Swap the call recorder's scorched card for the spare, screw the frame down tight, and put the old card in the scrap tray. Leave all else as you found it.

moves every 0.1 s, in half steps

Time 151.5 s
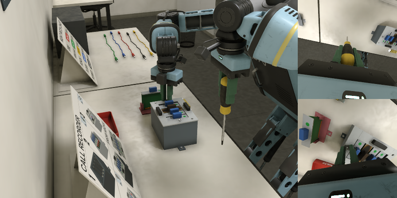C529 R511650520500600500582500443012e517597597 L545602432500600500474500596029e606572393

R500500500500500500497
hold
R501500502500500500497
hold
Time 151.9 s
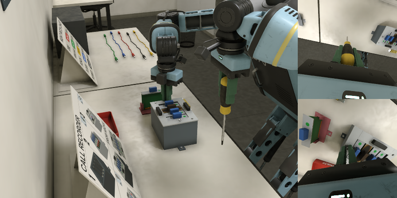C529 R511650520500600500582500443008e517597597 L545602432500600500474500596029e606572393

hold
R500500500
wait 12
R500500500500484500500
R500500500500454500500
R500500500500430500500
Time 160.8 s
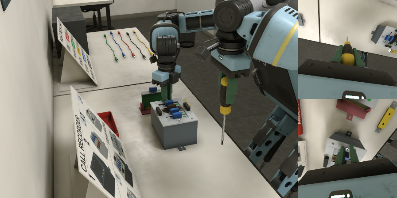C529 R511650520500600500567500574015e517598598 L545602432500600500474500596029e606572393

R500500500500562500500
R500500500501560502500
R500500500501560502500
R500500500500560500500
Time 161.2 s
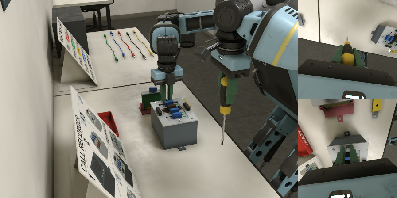C529 R510650520499600500593500536015e517599597 L545602432500600500474500596029e606572393

R500500500500560500500
R500500500498560501500
R499500498498562501500
R500500500500560500500
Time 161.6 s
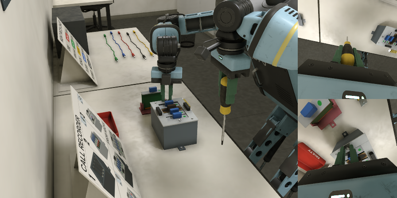C529 R510650520499600500599501484015e517600597 L545602432500600500474500596029e606572393

R500500500500560500500
R500500500500560500500
R500500500500546500500
R500500500500522500500
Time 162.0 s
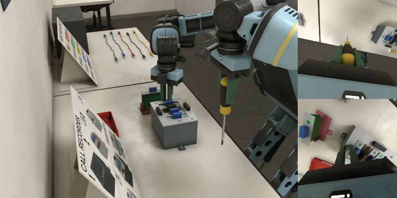C529 R511650521500600500585500448015e517602597 L545602432500600500474500596029e606572393

hold
hold
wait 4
R500500500500500500497
hold
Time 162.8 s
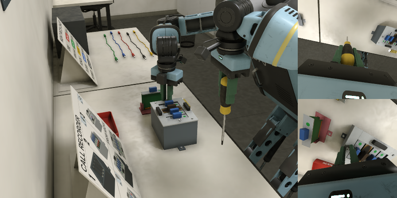C529 R511650521500600500582500443014e517602597 L545602432500600500474500596029e606572393

R500500500500500500497
R500500500500500500497
hold
R500500500500500500497
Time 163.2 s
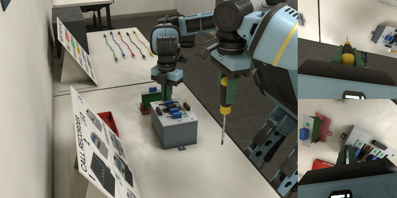C529 R511650521500600500582500443009e517602597 L545602432500600500474500596029e606572393

hold
hold
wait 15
R500500500500482500500
R500500500500450500500
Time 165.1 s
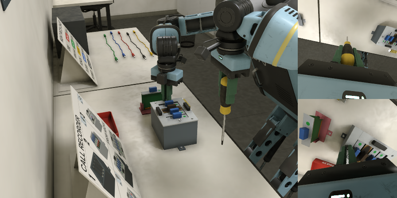C529 R511650521500600500585500448008e517602597 L545602432500600500474500596029e606572393

R500500500500430500500
R500500500500424500500
R500500500500422500500
R500500500500420500500
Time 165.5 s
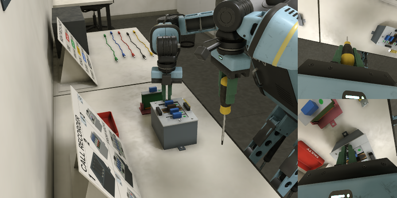C529 R511650520500600500600500502008e517601597 L545602432500600500474500596029e606572393

R500500500500422500500
R500500500500422500500
R500500500500422500500
R500500500500422500500
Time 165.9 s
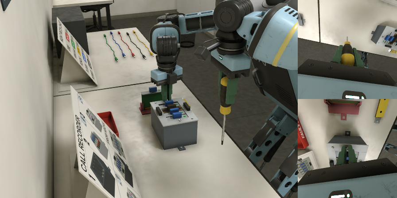C529 R511650520500600500586500552008e517600597 L545602432500600500474500596029e606572393

R500500500500422500500
R500500500500422500500
R500500500500422500500
R500500500500422500500
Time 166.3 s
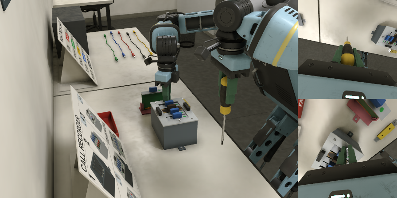C529 R511650520500600500535500594008e517599598 L545602432500600500474500596029e606572393

R500500500500422500500
R500500500500422500500
R500500500500422500500
R500500500500422500500
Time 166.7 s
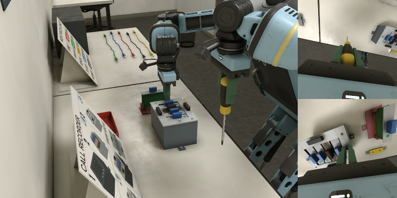C529 R511649520500600500476500597008e517598598 L545602432500600500474500596029e606572393

R500500500500422500500
R500500500500422500500
R500500500500422500500
R500500500500440500500
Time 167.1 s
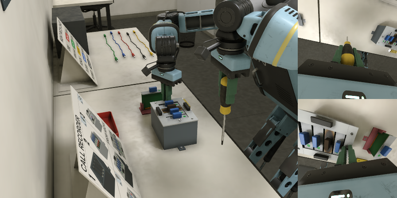C529 R511649520500600500430501572008e517597598 L545602432500600500474500596029e606572393

R500500500500472500500
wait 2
R500500500500500500500
hold
R500498500
hold
R500496500
hold
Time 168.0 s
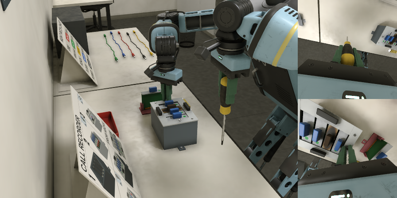C529 R511649520501600500417501556008e517597598 L545602432500600500474500596029e606572393

R500500500
hold
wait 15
R500500500500500500507
hold
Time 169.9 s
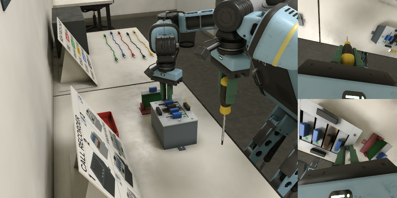C529 R511649520500600500417501556015e517597598 L545602432500600500474500596029e606572393

hold
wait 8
R500500500500512500500
R500500500500536500500
R500500500500554500500
